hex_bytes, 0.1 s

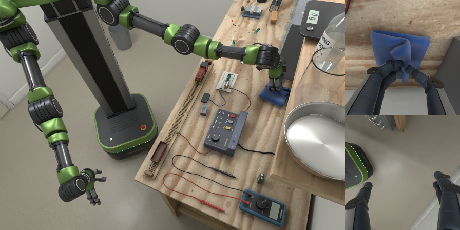R -472 1023 299, 0 100 0, 8 0 -100, 126, tips 0 -75 146, 12 74 147, -12 74 147. L 405 833 678, 29 94 -19, 59 -2 81, 1, tips 0 13 146, 12 -6 147, -12 -4 148. Camera 1741, -9 83 55, 99 11 0

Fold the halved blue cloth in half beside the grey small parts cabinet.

8008008008008008000008008008008008008008008008007FD8427F87A57F7821DB980081F8058007D38018007CE7FD
